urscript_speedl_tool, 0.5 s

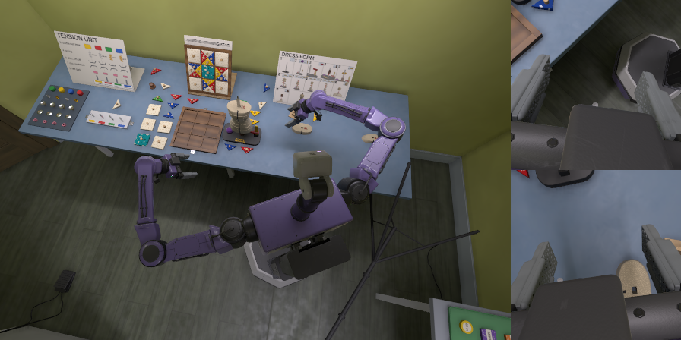R 173 1153 743, -55 83 10, 18 0 98, 89. L -307 1083 439, 64 71 30, 42 0 -91, 89. Base. Camera 1331, -1 93 36, 100 1 0

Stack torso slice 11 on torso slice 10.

speedl(in_tool([-0.226, 0.052, 0.015, -0.01, -0.20, 0.01]), a=5) # right
rq_move(14) # right
speedl(in_tool([0.000, 0.000, 0.000, 0.00, 0.00, 0.00]), a=5) # left
rq_move(15) # left
set_base([0.000, 0.000, 0.000])
